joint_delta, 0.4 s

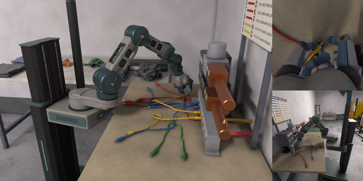R joints 5 -57 33 97 -2 26 88, 538 404 20, 23 34 -91, 82 -57 0, 13, tips 0 -15 160, 45 0 157, 0 17 159, 23 0 98. Torso joints 554. Base. Camera 758 -962 601, -35 86 -38, 93 36 -2

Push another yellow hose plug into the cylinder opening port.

R497503487496504518499487t500502499i501500500m500496498r500500501 B500500500
